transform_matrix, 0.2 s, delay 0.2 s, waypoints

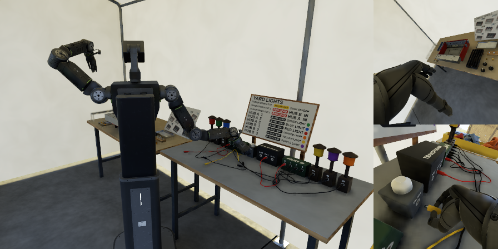R 121 -757 856, 32 -32 -89, -87 -47 -14, 3, tips 15 27 90, 15 47 92, 6 38 53, -9 36 47, -18 36 43. L 480 304 1435, 0 0 -100, -100 0 0, 81, tips 13 10 103, 18 -89 104, 3 -90 105, -11 -90 102, -24 -88 86. Base. Camera -1462 -54 1570, 95 -16 -28, -16 -99 0
right matrix: 0.381 -0.869 0.317 0.121 -0.821 -0.475 -0.317 -0.757 0.425 -0.139 -0.894 0.856; gripper: 0.003; thumb: 0.015 0.027 0.090; index: 0.015 0.047 0.092; middle: 0.006 0.038 0.053; ring: -0.009 0.036 0.047; little: -0.018 0.036 0.043
left matrix: 0.000 -1.000 -0.001 0.480 -1.000 0.000 0.000 0.304 0.000 0.001 -1.000 1.435; gripper: 0.081; thumb: 0.013 0.010 0.103; index: 0.018 -0.089 0.104; middle: 0.003 -0.090 0.105; ring: -0.011 -0.090 0.102; little: -0.024 -0.088 0.086
base: 0.000 0.000 0.000

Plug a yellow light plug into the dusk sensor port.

right matrix: 0.378 -0.871 0.315 0.123 -0.823 -0.472 -0.318 -0.761 0.425 -0.139 -0.894 0.857; gripper: 0.000; thumb: 0.016 0.034 0.087; index: 0.017 0.041 0.089; middle: 0.006 0.038 0.052; little: -0.018 0.035 0.043
left matrix: 0.001 -1.000 0.000 0.480 -1.000 -0.001 -0.001 0.305 0.001 0.000 -1.000 1.435
